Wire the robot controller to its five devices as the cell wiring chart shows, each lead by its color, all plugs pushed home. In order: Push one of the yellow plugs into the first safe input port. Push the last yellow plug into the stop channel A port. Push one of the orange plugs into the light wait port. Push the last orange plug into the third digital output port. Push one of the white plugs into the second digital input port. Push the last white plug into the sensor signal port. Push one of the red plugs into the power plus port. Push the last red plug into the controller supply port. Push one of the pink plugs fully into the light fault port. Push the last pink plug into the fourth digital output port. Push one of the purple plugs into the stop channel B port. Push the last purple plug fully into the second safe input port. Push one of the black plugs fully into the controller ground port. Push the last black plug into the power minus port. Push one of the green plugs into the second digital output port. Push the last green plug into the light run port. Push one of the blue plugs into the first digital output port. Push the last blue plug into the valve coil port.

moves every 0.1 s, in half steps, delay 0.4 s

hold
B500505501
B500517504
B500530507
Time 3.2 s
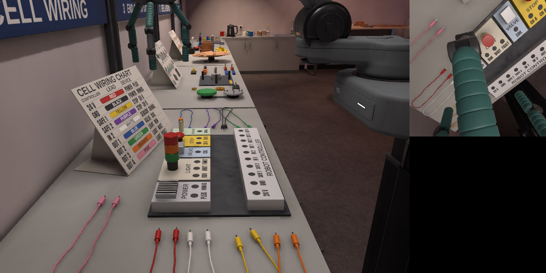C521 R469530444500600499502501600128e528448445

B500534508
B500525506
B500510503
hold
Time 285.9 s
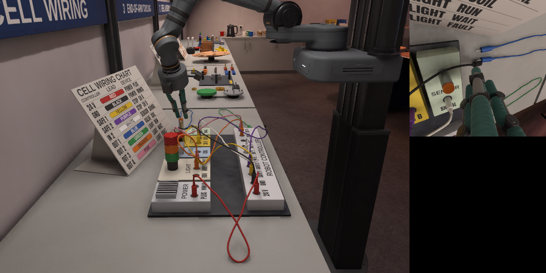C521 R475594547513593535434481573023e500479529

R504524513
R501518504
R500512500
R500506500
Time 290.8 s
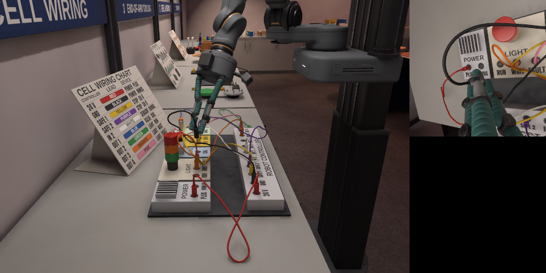C521 R492574446470583453448527581016e531457502

R500534490
R499518496
hold
hold
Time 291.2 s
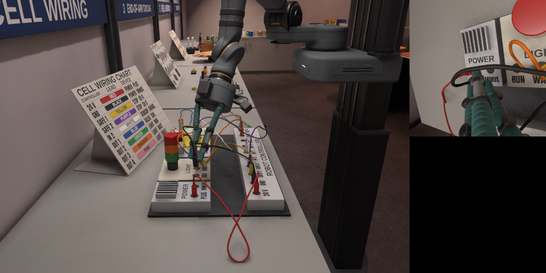C521 R491589436470580447447532578016e525473491

hold
R499518504497500504500
R499532506497500508500
R499528504
R500516502500500502500
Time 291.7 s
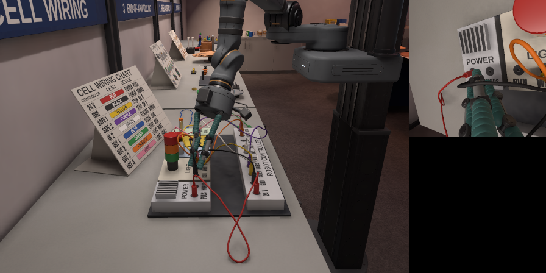C521 R491592435471579447447533578016e524477489

R502510500
R500510500
R500510500
R500510500
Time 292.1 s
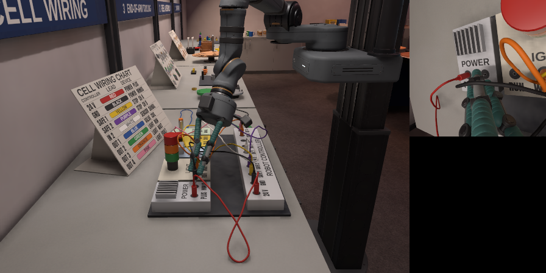C521 R491597436468577445446533578016e523482488

R502508500
hold
hold
R502504500507500495500
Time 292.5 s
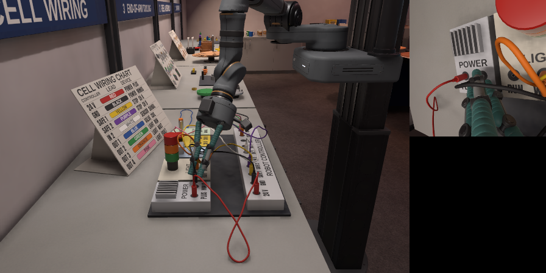C521 R491599436468577445446532578016e522485487

R502504500514500490500
R502504500516500490500
R502504500516500490500
R502504500516498490500
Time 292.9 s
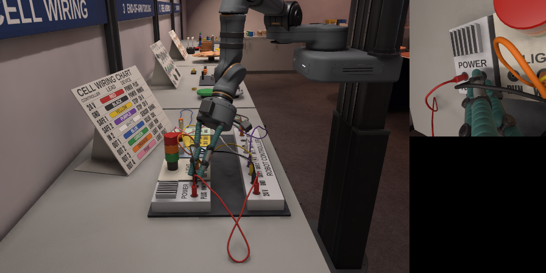C521 R491600436468577445446532578016e522485487

R500502500516498490500
R500504502
R500508502
R502512502
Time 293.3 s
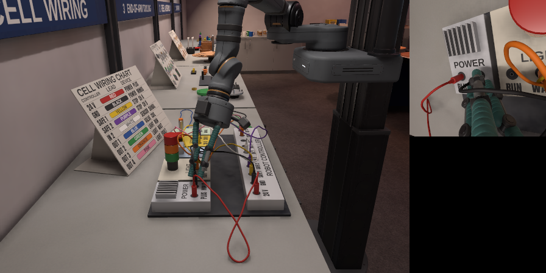C521 R491600436474585455448527581016e523482485

R502516502502502498500
R502520502
R501520504
hold
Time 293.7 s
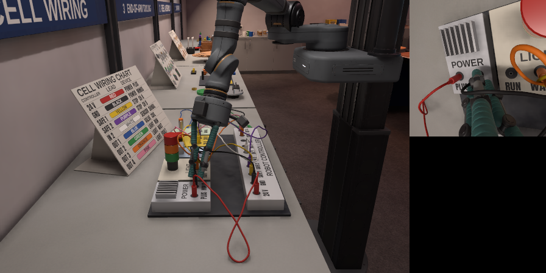C521 R491600436476588459448525582016e523481484

R501514504
R501512504502500498500
hold
hold
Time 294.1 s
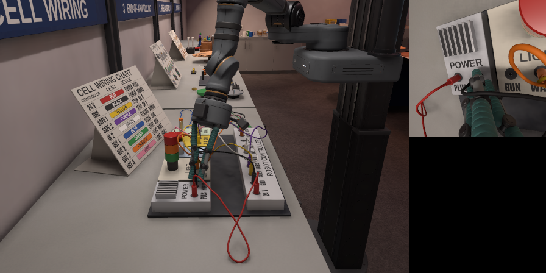C521 R491601436476588459449524582016e522482484

R501504504
R501498504
R501496504
hold
hold
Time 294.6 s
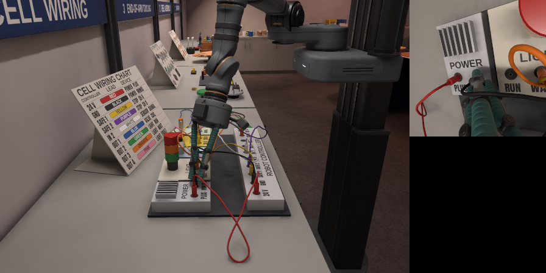C521 R491601436476588459449525582016e522482484

R501496504500500500512
hold
hold
hold
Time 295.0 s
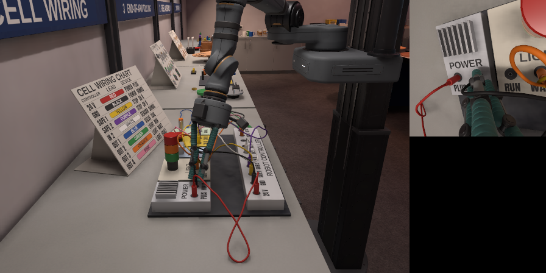C521 R491601436477588460449524582016e523482484

hold
hold
R502494502
R505482507
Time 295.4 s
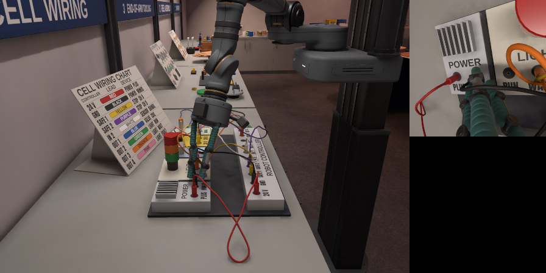C521 R491601436477588460449524582027e523481484

R508466513
R511452522502500500500
R512436526504502501500
R513418531504504501500
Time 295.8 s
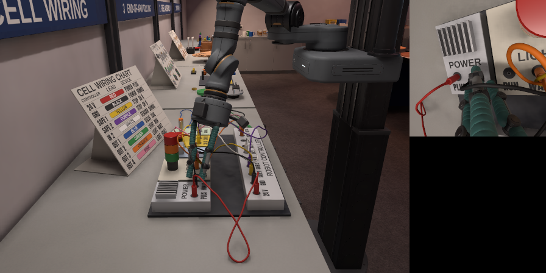C521 R491600436477588460449524582028e523481484

R515414545506510499500
R516424565509518493500
R518444578510524487500
R517466586513528484500
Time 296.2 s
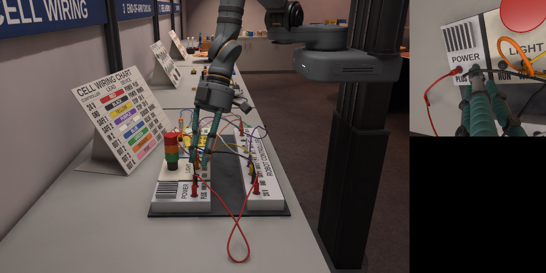C521 R493590441476589461449523583028e526471489

R517482586513530482500
R517490582513532482500
R517494582511532482500
R516496578511532482500
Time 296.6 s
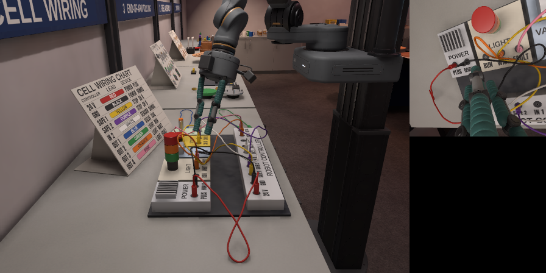C521 R497573454475592468461520590028e534455501

R516498578509532479500
R514500575507532479500
R513500571507532481500
R515500569507532481500
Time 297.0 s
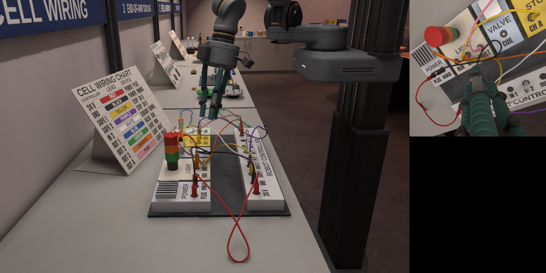C521 R500570472482597481485516598028e536450510

R515500567505532481500
R515500567505532483500
R515500567503532482500
R516500563503532482500
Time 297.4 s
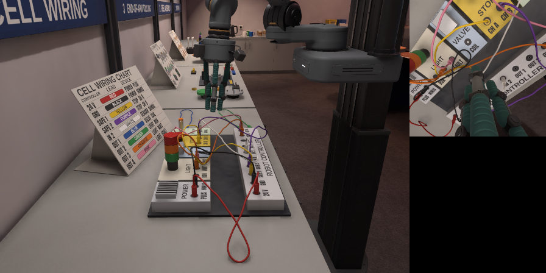C521 R504569489493599490511511599028e535448518

R516500561501532482500
R516500561501532482500
R516498561501532482500
R517498559499532482500
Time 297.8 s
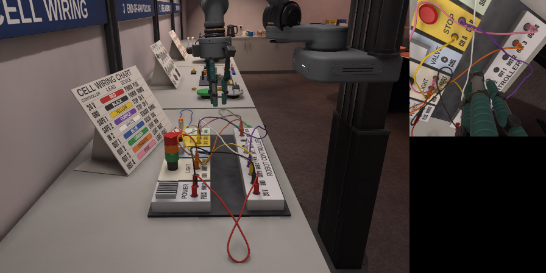C521 R507569504505600493537505593028e532447527

R517500557497532483500
R517500555497532483500
R517500555497534483500
R515500555496534485500
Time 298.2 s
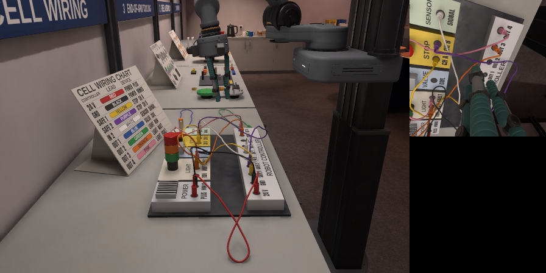C521 R511569517516598491559498581028e529448536

R515502555496532485500
R518502554496534487500
R516504553494534487500
R517508555492532487500
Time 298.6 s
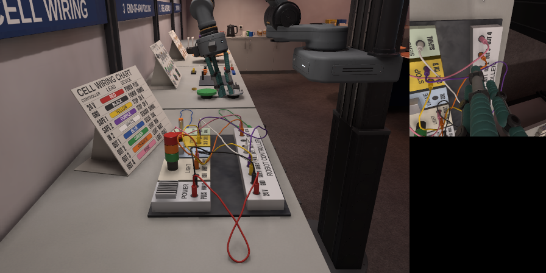C521 R514569530526595482577491564028e527449548

R517512555492534487500
R517516555494534487500
R519522556494532489500
R519530556492532489500
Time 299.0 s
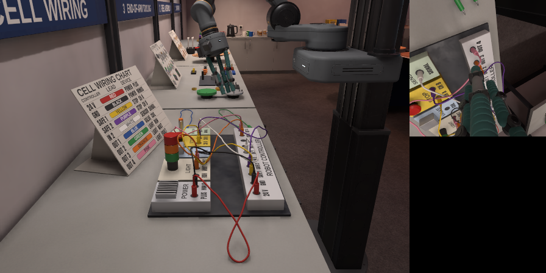C521 R518569542529591471589485542028e526451562

R519540558492534489500
R519550558491534491500
R517564555491534492500
R516578551491532492500
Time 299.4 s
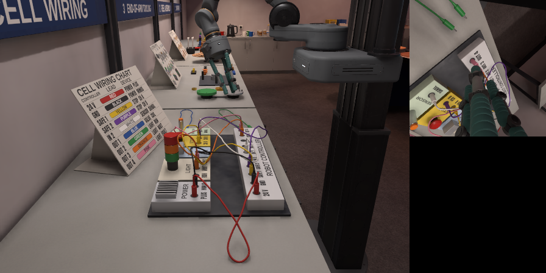C521 R522573554529586458595477520028e524456578

R513582543493526495500
R511576530494520499500
R507562519
R504544513502504502500
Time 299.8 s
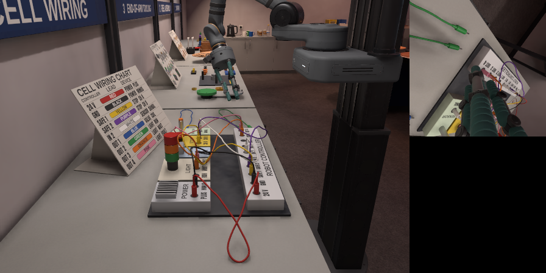C521 R526584567523580445595470497028e523469599

R501526506
hold
hold
hold
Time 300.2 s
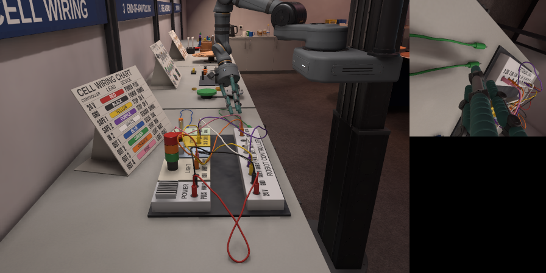C521 R528601574516576437593467485028e524487614

hold
R501504494496498499500
R502508488492498499500
R505512481486498496500
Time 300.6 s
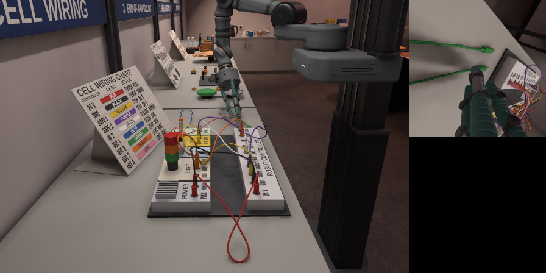C521 R529604575515576437593468483028e524489615

R506518473481498495500
R507522469477496494500
R507522469477496494500
R506518475483498495500
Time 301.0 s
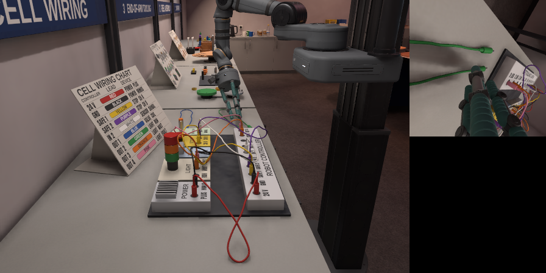C521 R529605574516575436593467485028e524492616

R503512480488498498500
R502512490494500499500
R501516496
R500512500500500500500
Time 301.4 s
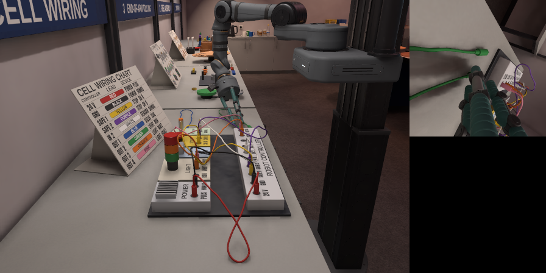C521 R530609567522562425592461494028e522505617

R502508500500500500490
R500508500502500500490
R502510500502500500490
R504508501502498500492
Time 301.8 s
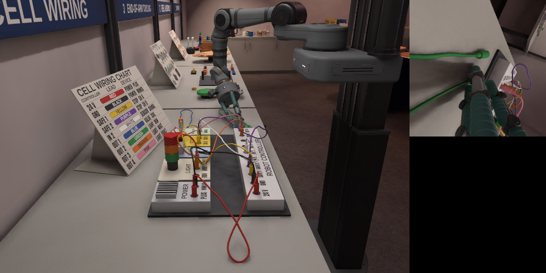C521 R531612564523557421591459497028e522512616

hold
hold
R504504501502498498492
R504504501502498498492
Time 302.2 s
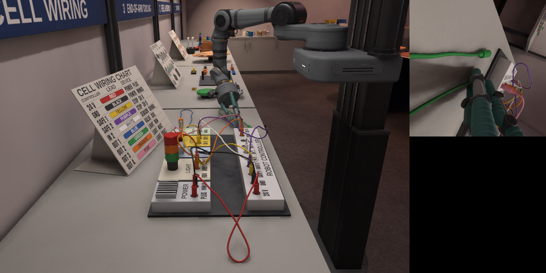C521 R530612564523557421591459497017e522512616

R504504501502500500492
hold
hold
R502504500500498498500
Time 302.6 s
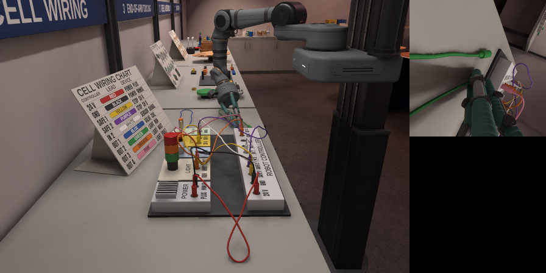C521 R530613565523557421591459497016e522512616

hold
hold
R500496498504500501500
R498486498508502503500
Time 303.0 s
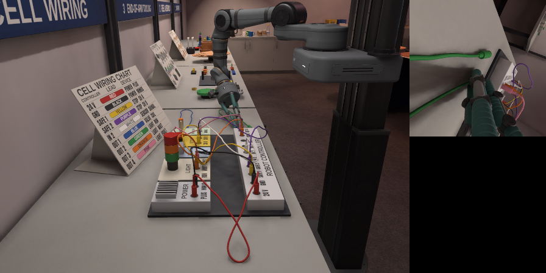C521 R530613565522557421591459496016e522512617

R488470496511504506500
R481454493513506506500
R475438490519508507500
R468428487527510508500
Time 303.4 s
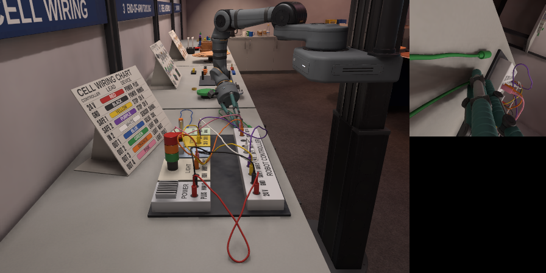C521 R530612564523558421591459497016e521512616

R462428482529510507500
R459434479529512507500
R450444482529512511500
R444452485530512513500
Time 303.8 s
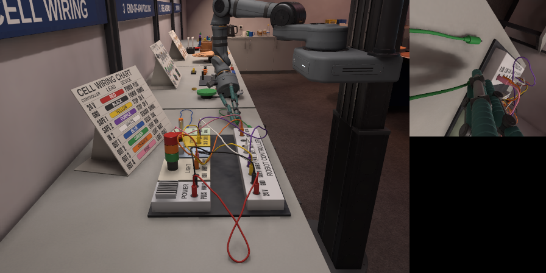C521 R527603563516568428593465487016e520494613

R435460487530512515500e522428414
R429466489530512517500
R428470492528512517500
R427472490530512517500
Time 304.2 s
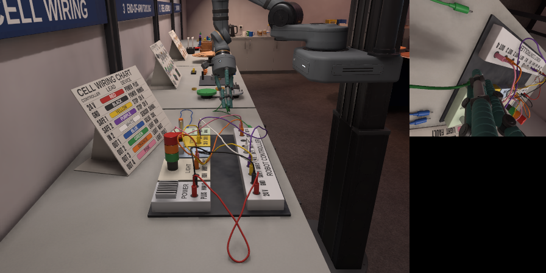C521 R517588559504584446593477472016e521468595

R428476484530512515500
R434476479532514513500
R444476473532514513500
R455476464533514511500
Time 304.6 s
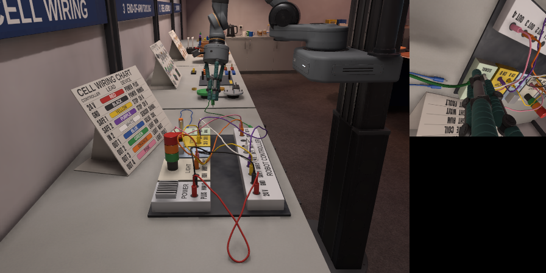C521 R502580557489594467591496460016e525454577

R472480457531514507500e499486382
R490484452530514503500
R514488441533514497500
R540494438536512492500
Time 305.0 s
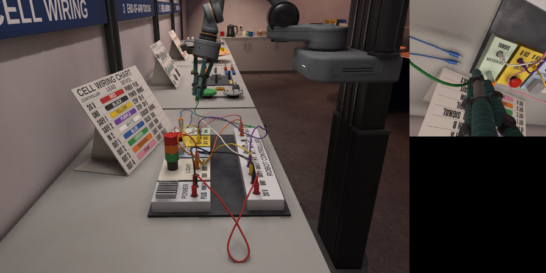C521 R488575552477597490586515452016e527449558

R563498439534510487500
R579500440533508485500
R587504441531506483500
R590506442529504482500
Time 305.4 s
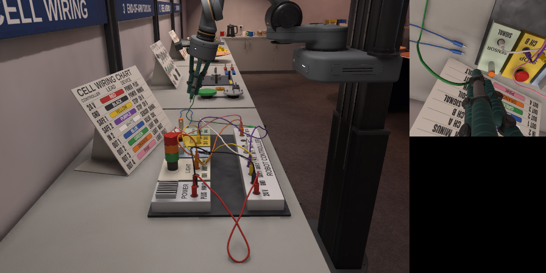C521 R486571542475596514580529448016e528446534

R589514439527502482500
R583522438523498483500
R573538439517498484500
R563554439512498488500
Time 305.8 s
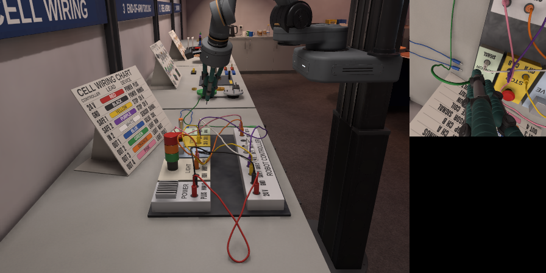C521 R502571528486591539580533450016e531448509

R549564449506500491500
R534564463
R522554479498500498500
R512538488
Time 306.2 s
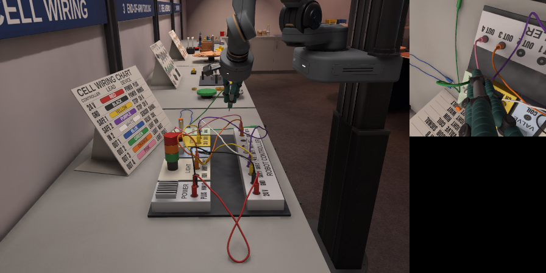C521 R520576515496584554584532456016e534456484

R505522493
hold
hold
hold
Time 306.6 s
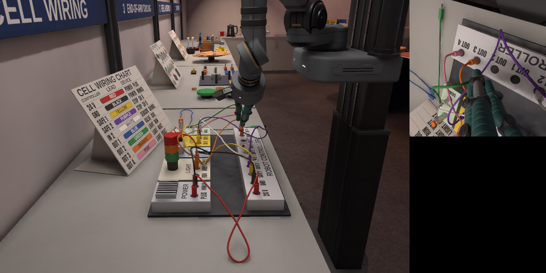C521 R528589506499582558585530458016e533470469

R500502500
R500516498
R501530496
R501526496
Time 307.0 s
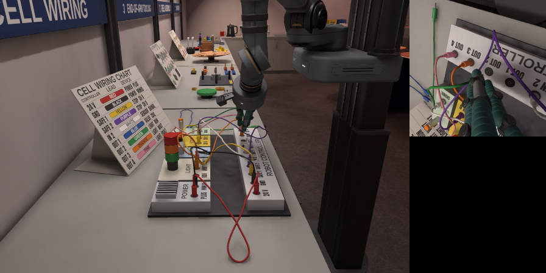C521 R529592505500582557585530457016e533472467

R500514498500500500500
R500510500
R500510500
R500510500
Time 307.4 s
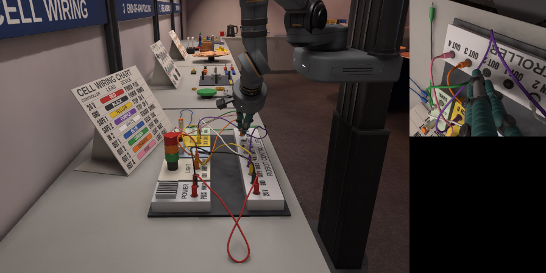C521 R529595505500582557585530457016e532476466

R500510500
hold
hold
hold
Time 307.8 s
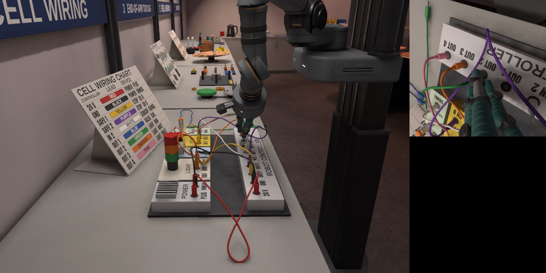C521 R529598505500582557585530457016e531479465

R500510498
R500514498
R500514498
R500516498
